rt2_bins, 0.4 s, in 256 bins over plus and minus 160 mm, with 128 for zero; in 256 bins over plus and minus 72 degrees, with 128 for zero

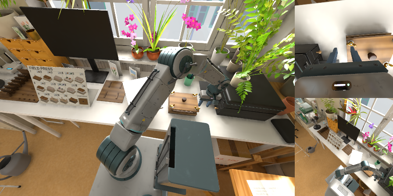R -366 -417 128, 0 0 -100, 100 5 0, 42. Base. Head -80 53. Camera -64 76 774, 10 -60 -80, -99 -17 0

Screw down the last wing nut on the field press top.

0 148 132 138 128 128 128 158 128 128 128 128 128
